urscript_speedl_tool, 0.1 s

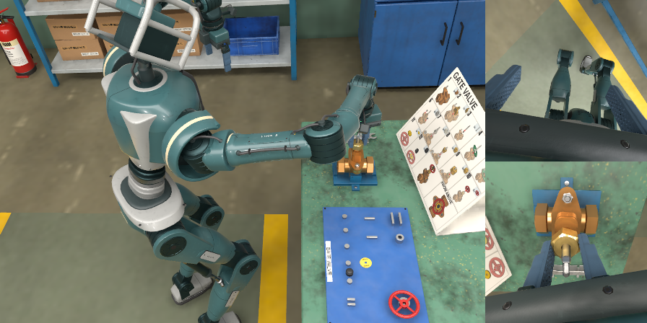R 248 1057 1056, 0 100 0, -99 0 -16, 32. L -165 909 1329, 0 100 0, 53 0 -85, 110. Base. Camera 1196, -7 72 69, 100 9 0

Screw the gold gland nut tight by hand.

speedl(in_tool([0.000, 0.000, 0.000, 0.00, 0.00, 0.06]), a=5) # right
rq_move(255) # right
speedl(in_tool([0.000, 0.000, 0.000, 0.00, 0.00, 0.00]), a=5) # left
rq_move(0) # left
set_base([0.000, 0.000, 0.00])
